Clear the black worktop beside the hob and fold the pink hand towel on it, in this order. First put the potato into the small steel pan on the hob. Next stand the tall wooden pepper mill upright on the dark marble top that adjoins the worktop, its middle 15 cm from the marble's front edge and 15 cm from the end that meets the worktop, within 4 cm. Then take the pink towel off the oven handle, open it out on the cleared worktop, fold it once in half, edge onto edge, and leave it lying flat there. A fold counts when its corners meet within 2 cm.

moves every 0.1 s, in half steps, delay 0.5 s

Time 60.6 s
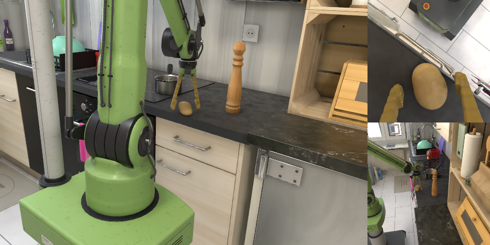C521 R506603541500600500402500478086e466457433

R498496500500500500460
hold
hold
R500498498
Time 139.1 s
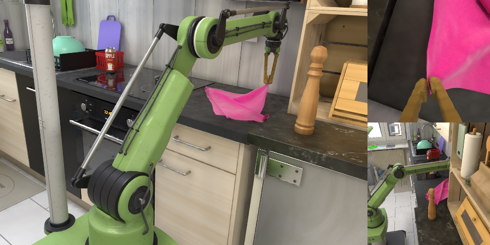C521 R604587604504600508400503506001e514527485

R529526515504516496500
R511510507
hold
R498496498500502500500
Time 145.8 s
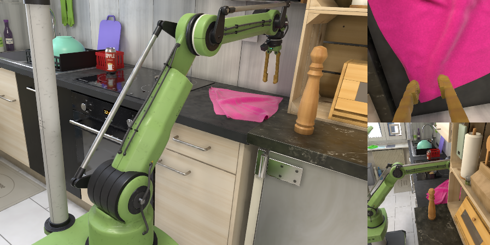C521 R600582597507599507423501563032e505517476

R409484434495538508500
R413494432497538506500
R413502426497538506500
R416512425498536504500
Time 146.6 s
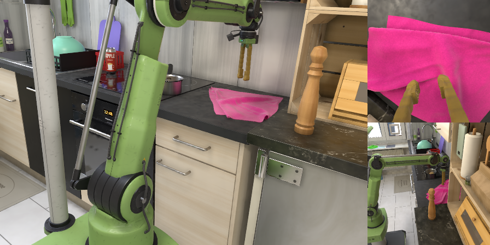C521 R562575570502600501468499595032e479499446

R461520456500520502500
R475510471500512502500
R489504487
hold
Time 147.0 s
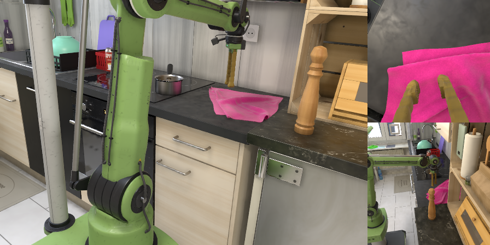C521 R547580554501600501493499600032e468496430

hold
hold
R500520502500500500496
R501544508
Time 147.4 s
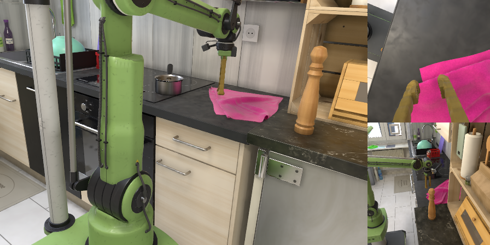C521 R540584546500600501506499600032e464495423

R502568514
R504578515
R503572508
R500554502
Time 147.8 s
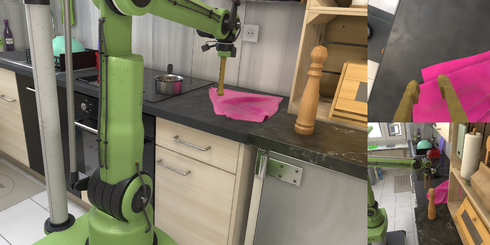C521 R540584546500600500505500600032e464495424

R498534498
R498522500
R500518500
hold
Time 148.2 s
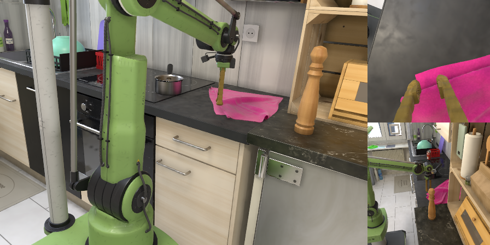C521 R541599549500600500506500600028e468496430

hold
R500518500500500498490
R500518500500500498490
R500518500500500500490
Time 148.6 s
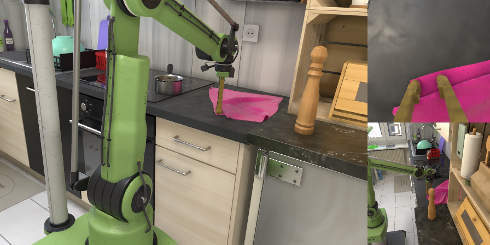C521 R541604549500600500506500600028e469496431

R500518500500500500490
R500518500500500500490
R498518500500500500491
R498518500500500500494
R498518500502500500495
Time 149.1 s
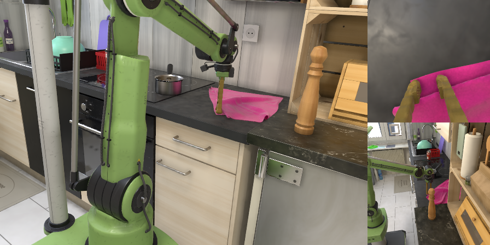C521 R541604549500600500506500600022e469496431

hold
hold
R500518500
hold
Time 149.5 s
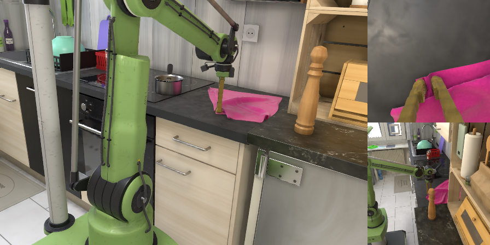C521 R541604549500600500506500600008e469496432

hold
R500498502500502500500
R499474506
R499442506500504498500
R499416506500506498500
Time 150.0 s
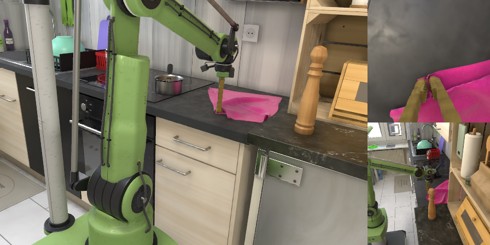C521 R540604549500600500506500600002e469496431

R501408508500506500500
R501408508502506500500
R497408508502506500500
R491410507500508500500
R477420512500512500500
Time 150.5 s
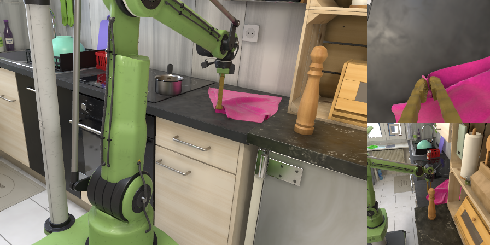C521 R541597550500600500508500600002e467496430

R457434511500516500500
R435470509500520500500
R423506508500520500500
R419532505502520500500
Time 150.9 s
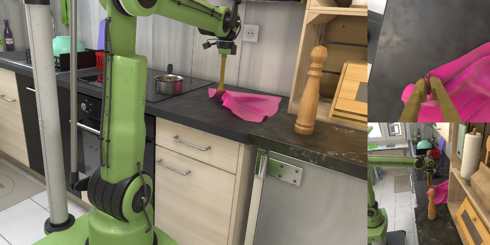C521 R541578552500600500512500599002e466495428

R425540508502518500500
R430544511500518500500
R434546515500516502500
R440548518500516502500
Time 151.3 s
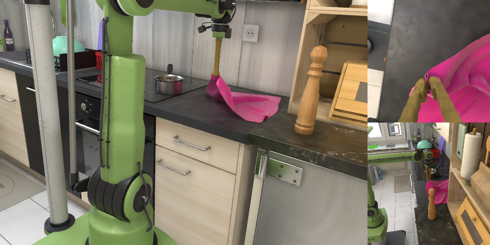C521 R531568554500600500525500597002e464495424

R442546518500516502500
R446546520502514500500
R449546521502514500500
R451546521500514502500
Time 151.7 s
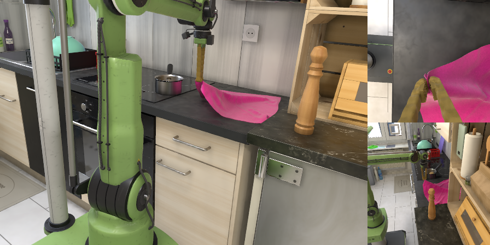C521 R515577556501600500537500593002e462495422

R451546523500514502500
R451546523502512502500
R456544519502512500500
R464536516500510500500
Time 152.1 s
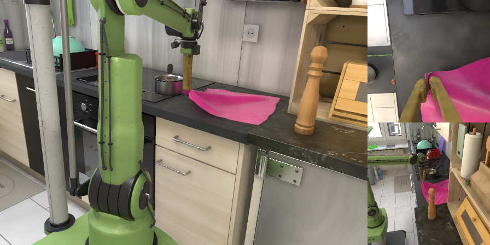C521 R504588560501600500547499588002e463495424

R472524513500508502500
R485512506
hold
hold
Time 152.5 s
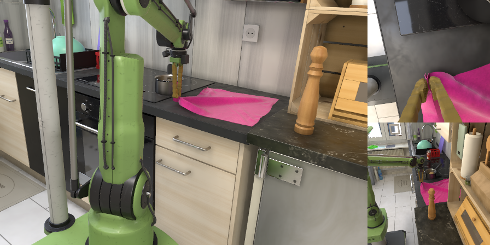C521 R494598565500600500555500583002e463495429

hold
hold
hold
hold
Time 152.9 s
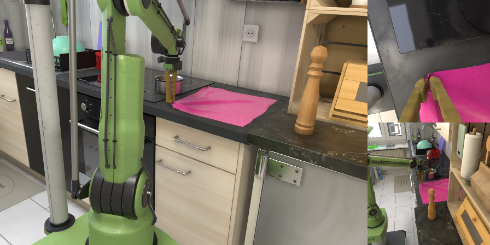C521 R489603568500600500559500581002e464496432

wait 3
R496502498
R496508496
R496510496
R496508496
hold
hold
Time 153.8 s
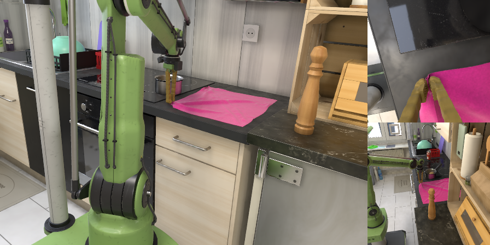C521 R489603568500600500559500581002e464496432

hold
R498504498500500500529
hold
hold
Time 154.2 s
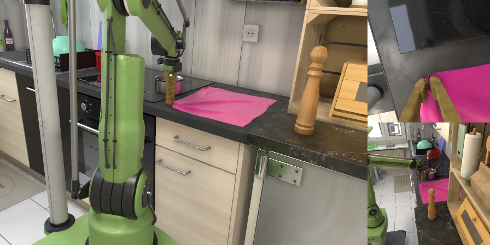C521 R489604567500600500559500581002e463496431

hold
hold
hold
hold
hold
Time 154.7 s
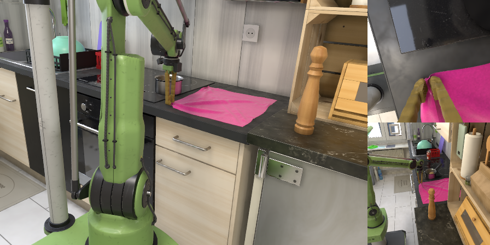C521 R489604567500600500559500581011e463496431

hold
hold
R498484500
R500460498
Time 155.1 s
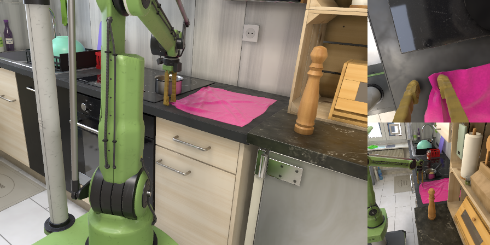C521 R489604567500600501559500581031e463496431

R505430494
R511414491
R532414479
R554422468
R569432457
R575440456
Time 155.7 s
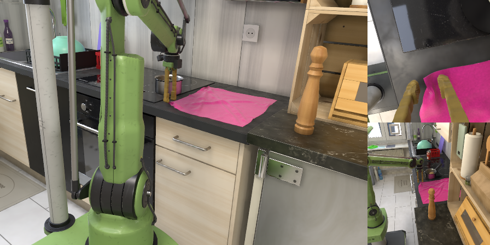C521 R489597567500600500559500581031e463495429

R580444452
R580446452
R578446452
R577446454
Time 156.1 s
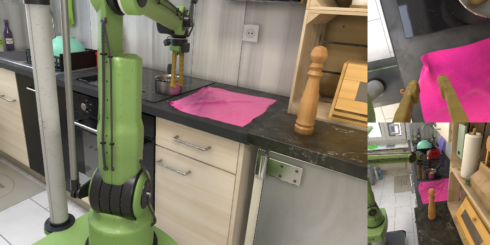C521 R499580561499600500559500581031e462495422

R573450458
R563456460
R545468471
R530478481
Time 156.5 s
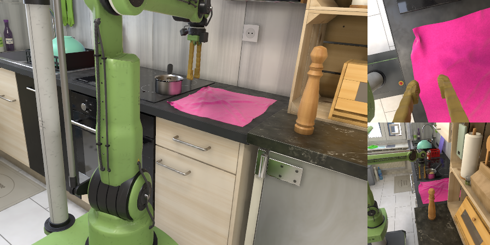C521 R516569552499600501559500581031e461495417

R515488490
hold
hold
R498498500
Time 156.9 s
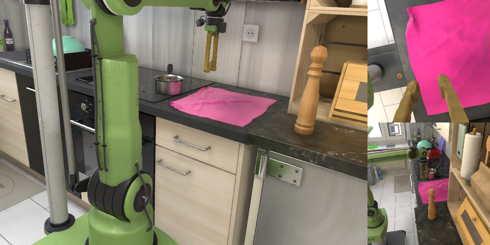C521 R530560545499600501559500581031e460495417

R498498502500498500494
R497502512500488500500
R493506523500476500500
R490512537500462500500
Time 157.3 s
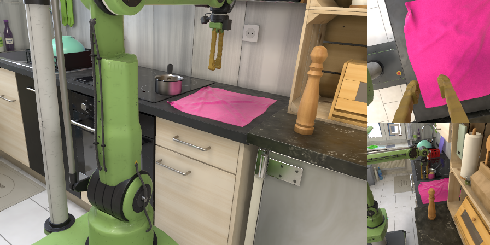C521 R532559544500600500559500581031e460495417

R487514547500450500500
R486516555500442500500
R486518559502440500500
R485518561502438500500
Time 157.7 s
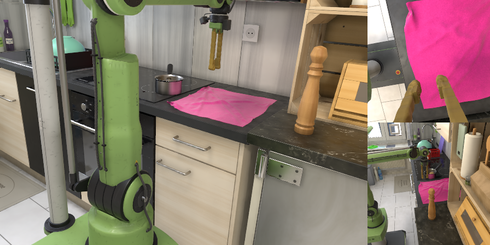C521 R532560546500600500552500586025e461495419

R488518559502438500500
R485518561500438500500
R486518559500440500500
R485520563502440500500
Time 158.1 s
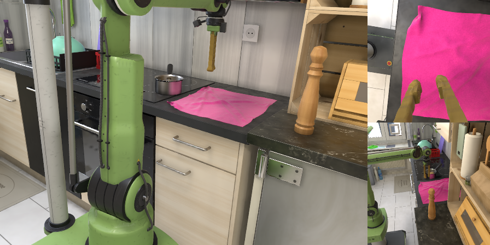C521 R529564558500600500515500599025e465495427

R485522563502440500500
R483528569502438500500
R482534573500440500500
R482544576500448502500
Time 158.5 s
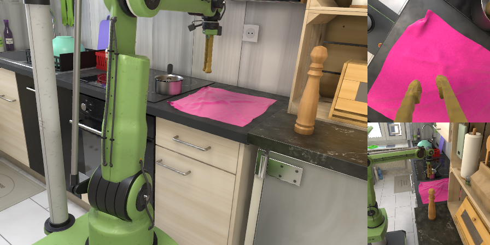C521 R526568571500600499470501595025e469496437

R478552578502460502500
R479558568502478500500
R480554554502492500500
R486542539
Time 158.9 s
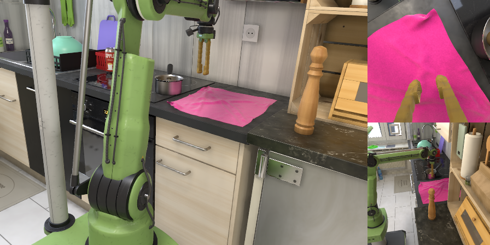C521 R522574585501600500432501573025e472499449

R491526525
R495510512
hold
R498498498
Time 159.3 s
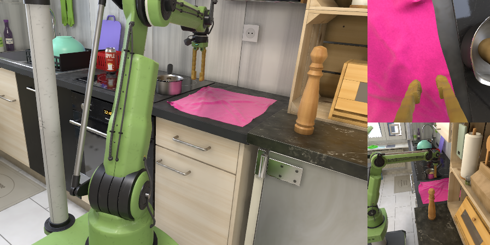C521 R518586599500600500419500559025e474503462

hold
R498500500
R496514502
R494530503
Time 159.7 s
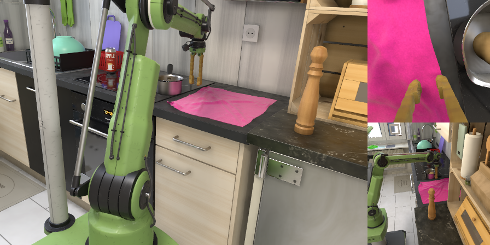C521 R517590603500600500419500559025e475504465

R492546503
R492552503
R494546501
R498534500
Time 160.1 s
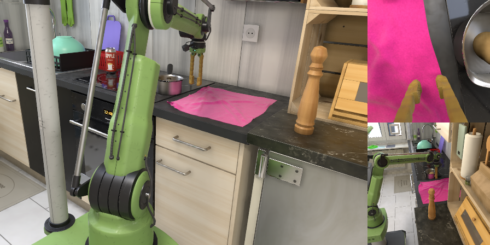C521 R516592603500600500419500559025e475504465

R500522498
R500514498
R498510498
hold
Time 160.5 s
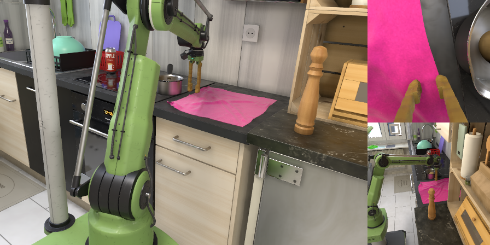C521 R515602604500600500419500559025e475506468

hold
R498510498498500500490
R498510498498500500490
R500510498500500500490
R500510498500500500490
R500510500500500500491
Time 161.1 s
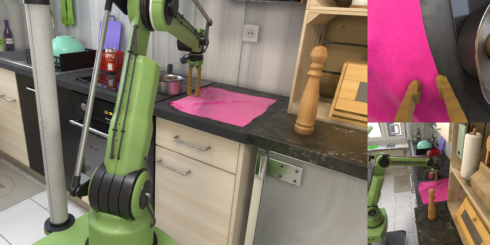C521 R515604604500600501419499559025e475506468

R498510500498500500492
R498510500500500500493
hold
hold
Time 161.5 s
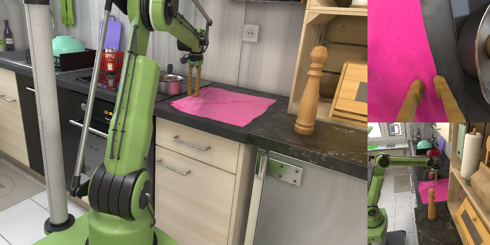C521 R515604604500600501419499559016e476506468

hold
hold
hold
hold
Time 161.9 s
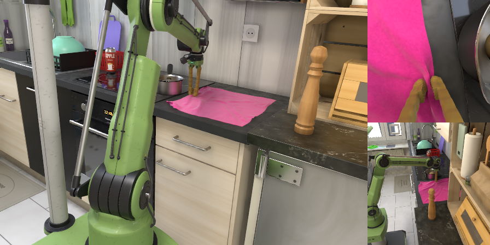C521 R515604604499600501419499559008e476506468

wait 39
R500506500
R500504500
hold
hold
R504492496
R509478491498500498500
R516466484498500496500
R522460480496500496500
R529458475495500493500
R529460475493500491500
R525464476495500491500
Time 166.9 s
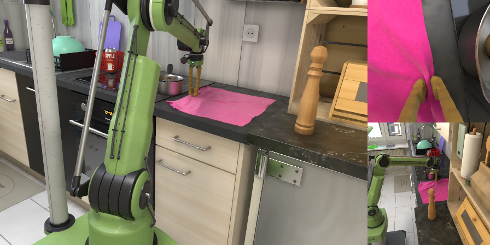C521 R516604604500600500419499559008e476506468

R520474484497500494500
R511484491
R502494496
hold
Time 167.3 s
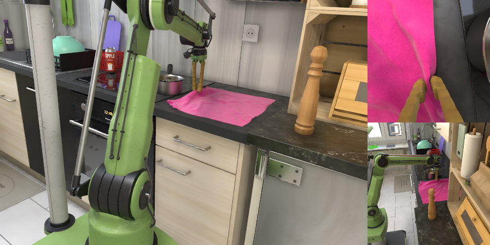C521 R521596600503600497419504559008e476504465

hold
hold
hold
R509482489
